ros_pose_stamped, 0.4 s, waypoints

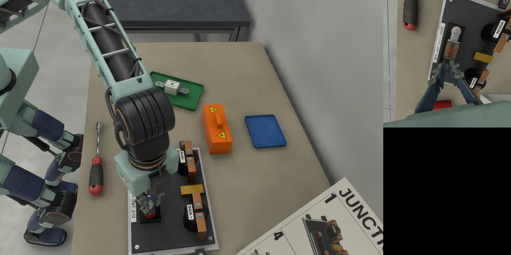R 519 -345 80, 1 1 -100, 78 62 1, 16. Camera 555 -620 674, 7 63 -77, 100 0 9
pose: {position: {x: 0.5192, y: -0.3450, z: 0.0803}, orientation: {x: 0.434, y: 0.901, z: 0.004, w: 0.001}}
gripper: {position: 0.0162}

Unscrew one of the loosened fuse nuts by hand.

pose: {position: {x: 0.5186, y: -0.3470, z: 0.0700}, orientation: {x: 0.436, y: 0.900, z: 0.002, w: 0.001}}
gripper: {position: 0.0165}
